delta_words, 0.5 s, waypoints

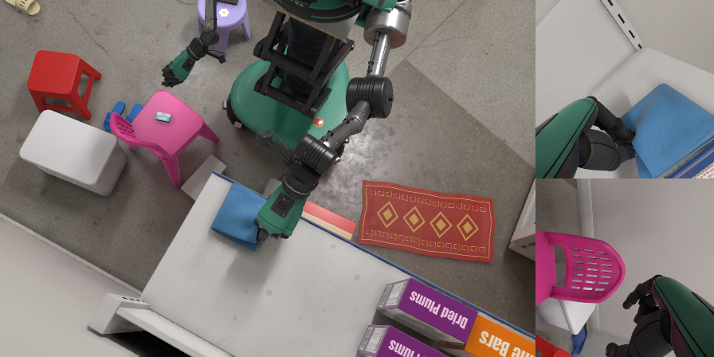R -333 1612 854, -77 61 17, -22 1 -98, 34, tips 15 13 125, 15 80 126, 7 43 74, -10 40 66, -21 39 60. L 18 1033 196, -8 99 -11, 56 13 82, 0, tips 13 -38 125, 24 -50 125, 6 -51 126, -10 -43 56, -22 -42 51. Camera 2189, 2 96 28, 100 -2 0

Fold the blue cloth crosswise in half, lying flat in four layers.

R right 0 open 1i500501500m500500500r500500500l500500500 L left 6 down 3 near 9 tipaway 0t507461480i494519492m499518489r500500500l500500500
